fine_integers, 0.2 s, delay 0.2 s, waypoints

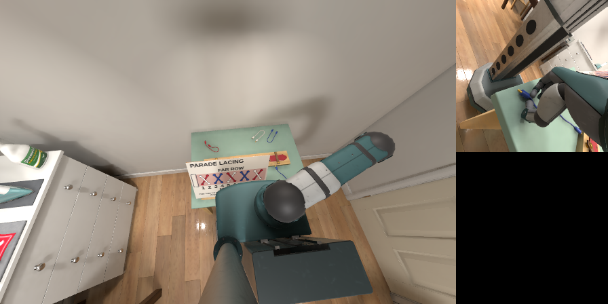R 181 -319 -4, 8 6 -99, -50 87 1, 3, tips 18 30 106, 19 53 107, 6 43 74. Base. Head -6 63. Camera 2 167 965, 45 -4 -89, -10 -100 0
18142,-31921,-388,-7863,29423,520,304,1759,3040,10614,1897,5338,10727,604,4350,7437,0,0,0,-984,11008

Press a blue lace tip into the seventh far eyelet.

18278,-32107,-652,-7952,29314,542,177,1768,3066,10619,1966,4824,10695,567,4387,7387,-1,-1,5,-987,11005
